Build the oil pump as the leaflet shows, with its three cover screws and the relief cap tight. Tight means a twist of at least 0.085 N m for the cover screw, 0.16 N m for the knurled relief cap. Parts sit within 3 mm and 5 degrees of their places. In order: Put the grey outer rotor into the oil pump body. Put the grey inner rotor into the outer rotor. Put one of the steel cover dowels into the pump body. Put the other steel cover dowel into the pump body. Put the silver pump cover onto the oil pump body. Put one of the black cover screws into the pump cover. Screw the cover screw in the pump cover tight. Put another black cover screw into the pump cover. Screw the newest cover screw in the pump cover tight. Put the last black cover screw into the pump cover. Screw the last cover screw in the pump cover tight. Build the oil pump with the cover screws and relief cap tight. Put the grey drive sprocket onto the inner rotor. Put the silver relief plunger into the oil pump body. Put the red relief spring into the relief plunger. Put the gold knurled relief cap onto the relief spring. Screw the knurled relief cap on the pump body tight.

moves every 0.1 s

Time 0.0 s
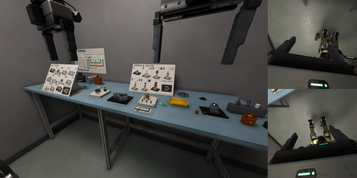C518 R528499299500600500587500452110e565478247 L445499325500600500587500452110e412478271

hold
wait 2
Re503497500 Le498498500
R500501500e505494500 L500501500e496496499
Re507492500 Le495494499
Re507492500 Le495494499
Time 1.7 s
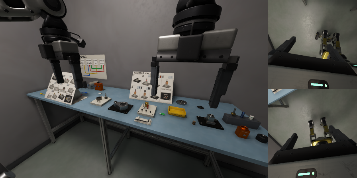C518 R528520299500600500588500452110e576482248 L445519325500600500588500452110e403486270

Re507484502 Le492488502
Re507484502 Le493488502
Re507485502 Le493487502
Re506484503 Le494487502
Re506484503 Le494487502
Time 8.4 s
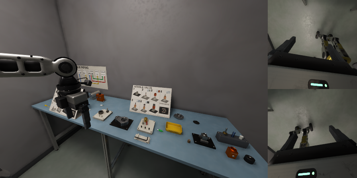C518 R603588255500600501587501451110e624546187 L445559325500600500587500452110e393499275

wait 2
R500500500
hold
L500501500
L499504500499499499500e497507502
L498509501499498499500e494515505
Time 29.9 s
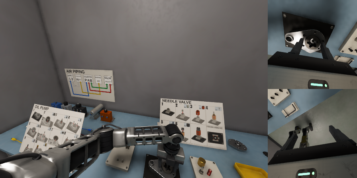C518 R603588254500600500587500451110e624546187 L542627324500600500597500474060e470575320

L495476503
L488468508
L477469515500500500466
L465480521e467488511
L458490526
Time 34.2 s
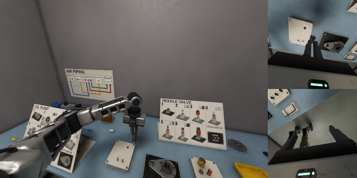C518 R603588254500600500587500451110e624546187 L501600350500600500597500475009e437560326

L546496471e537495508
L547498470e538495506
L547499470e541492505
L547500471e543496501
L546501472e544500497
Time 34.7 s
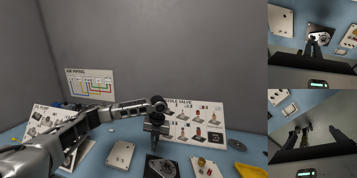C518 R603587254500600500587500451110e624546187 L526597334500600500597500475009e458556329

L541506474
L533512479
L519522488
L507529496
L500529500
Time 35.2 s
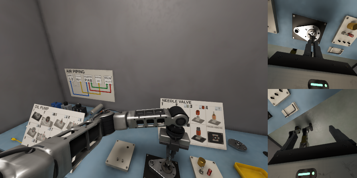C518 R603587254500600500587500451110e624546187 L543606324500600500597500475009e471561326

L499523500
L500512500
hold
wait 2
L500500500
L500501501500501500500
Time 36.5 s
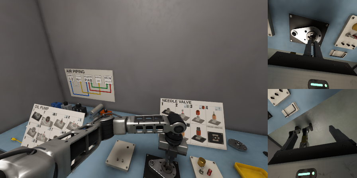C518 R603587254500600500587500451110e624546187 L543613324500600500596500474009e471564325

L500503499
L500505500
L500508500
L500510500
L500509500
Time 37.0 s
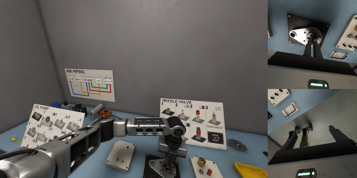C518 R603587254500600500587500451110e624546187 L543617324500600500596500474009e471565324

L500506500
L500504500
L500502500
hold
hold
L500501500500500500514
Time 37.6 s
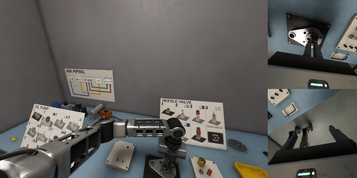C518 R603587254500600500587500451110e624546187 L543619324500600500596500474009e471566324

L500501500500500500510
hold
hold
L500495500
L500486500
L491482502500502500500
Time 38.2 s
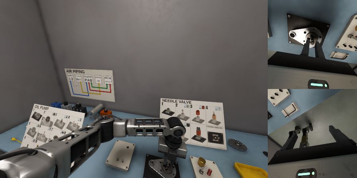C518 R603587254500600500587500451110e624546187 L543616324500600500596500474019e471565324

L474485504500507500500e475490509
L460491508500512500500
L453497509500514500500
L451501509499515501500
L450502509499515501500
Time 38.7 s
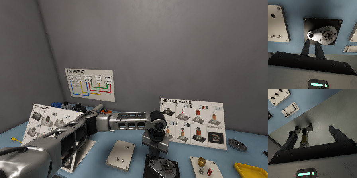C518 R603587254500600500587500451110e624546187 L523612328500600500589500455019e451562327

L450501510500515500500
L450501510500515500500
L451501510500515501500
L451502509500514501500
L457509508500513500500
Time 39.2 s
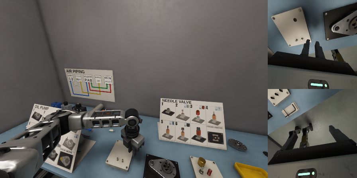C518 R603587254500600500587500451110e624546187 L499613332500600500575500434019e425558322

L466519506500510500500
L478524504500506501500e485498492
L490523503500503501500
L497515501
L500507500
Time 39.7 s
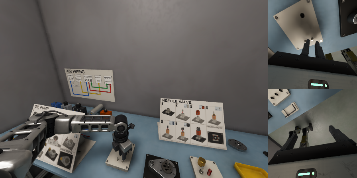C518 R603587254500600500587500451110e624546187 L486623335500600500565500424019e416557318

hold
hold
hold
L499507500
L499514500
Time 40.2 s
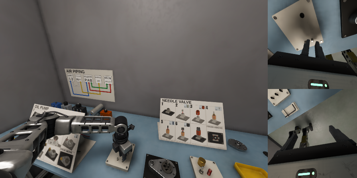C518 R603587254500600500587500451110e624546187 L485625335500600500566500425019e417558318

L499516500
L500514500
L500509500
hold
hold
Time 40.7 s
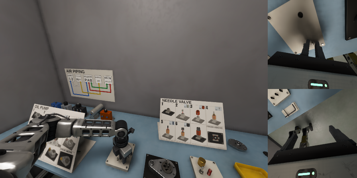C518 R603587254500600500587500451110e624546187 L485630335500600500566500424019e417560317

L500500500500500500481
hold
hold
hold
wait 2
L500491500
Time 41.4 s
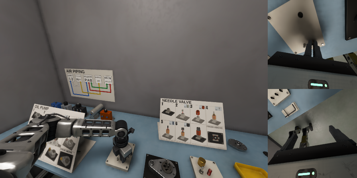C518 R603587254500600500587500451110e624546187 L485630335500600500566500424007e417560317

L500480500
L502471500500501500500
L507467499500502500500
L516467498499504500500
L526470497499507500500
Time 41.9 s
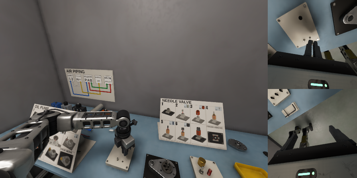C518 R603587254500600500587500451110e624546187 L490614334500600500562500422007e418556319

L536478496500510500500
L544487494500512500500e541503516
L549494493500513500500e548503515
L552498492500514500500e550504512
L552500492501514500500e551504508
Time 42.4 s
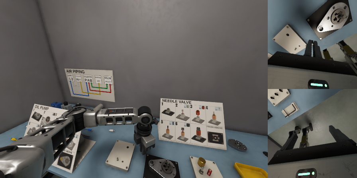C518 R603588254500600500587500451110e624546187 L512609331500600499545500410007e440558327

L552500492501514500500
L552499492500514499500
L553500491500514499500
L551503491500514499500
L547507492500513500500
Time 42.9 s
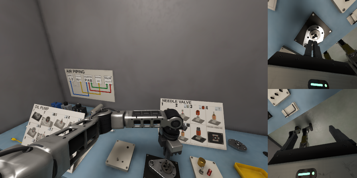C518 R603588254500600500587500451110e624546187 L543610327500600499517499402007e468559327

L536517495501510499500
L523527497501506499500
L510529498500503499500
L503523500
L500513500
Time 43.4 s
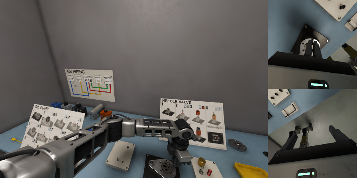C518 R603588254500600500587500451110e624546187 L551622325500600500509500400007e479563322

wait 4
L499501500
hold
hold
hold
L500501501
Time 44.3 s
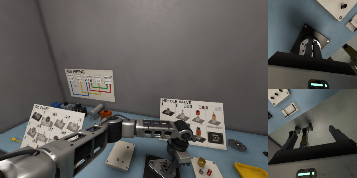C518 R603588254500600500587500451110e624546187 L551623325500600500509500400007e479564322

L500503501
L500503500
L500503499
L500505500
L500508500
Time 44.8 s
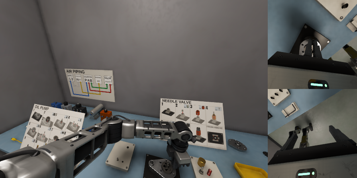C518 R603588254500600500587500451110e624546187 L551624326500600500509500400007e479564322

L500507500
L500505500
hold
hold
hold
L500502500500500501515
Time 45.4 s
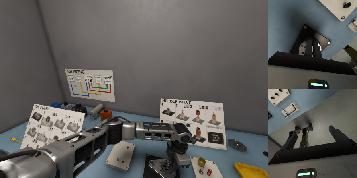C518 R603588255500600500587500451110e624546187 L551626326500600500509500400007e479565322

L500502500500500501510e501497501
L500501500500500500500
hold
L500494500
L500484500
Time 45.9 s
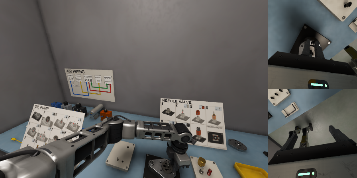C518 R603587254500600500587500451110e624546187 L551626325500600500509500400017e479564322

L493474501
L479468503
L464473506500501500503
L453486508500502500500
L447497509
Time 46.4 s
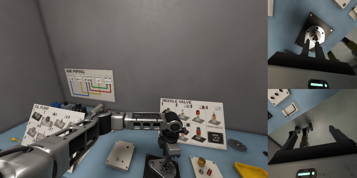C518 R603587255500600500587500451110e624546187 L537613328500600501508500400020e465559327

L445501509499502500500e446495505
L444501509
L445499509500502501500
L445500508
L445500508500502501500
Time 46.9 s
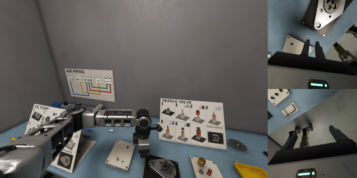C518 R603587254500600500587500451110e624546187 L508613332500600500505500400020e436557326

L445501508
L445500509499501500500
L450506508499501500500
L458517507500502500500
L472524504
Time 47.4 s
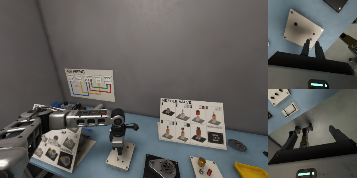C518 R603587254500600500587500451110e624546187 L481616336501600500502500400020e412552316

L486524502
L496517501
L500508500
hold
L500500500
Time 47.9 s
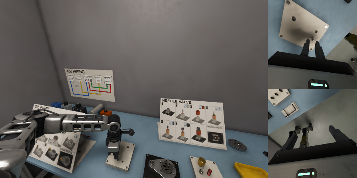C518 R603587254500600500587500451110e624546187 L477623336500600500502500400020e410553315

hold
L500504500
L500511500
L500515500
L500515500
L501512500
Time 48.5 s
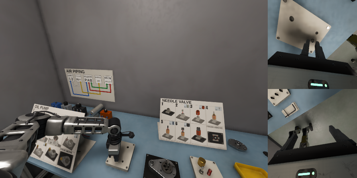C518 R603587254500600500587500451110e624546187 L477628336500600500502500400020e411555315

L501506500
L500502501
hold
L500500500500500500480
hold
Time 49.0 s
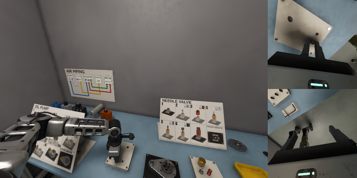C518 R603587254500600500587500451110e624546187 L477631336500600500502500400007e411556315

hold
hold
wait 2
L500490500
L500479500
L503470500500501500500e499489502
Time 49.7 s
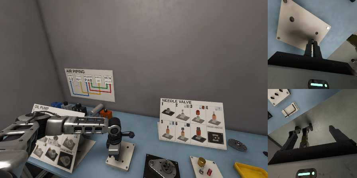C518 R603587254500600500587500451110e624546187 L478626336500600500502500400007e411554315

L508467499500503501500e502488505
L517467498500507501500
L527470497499511500500
L539479496499515500500
L547488496500518500500
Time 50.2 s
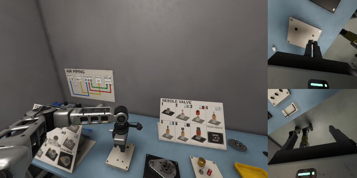C518 R603588254500600500587500451110e624546187 L489611335500600500486500401007e419552321

L552495495500521500500
L554498494500522500500
L556500494500521500500
L556501494501521499500
L554503494501521499500e552500505
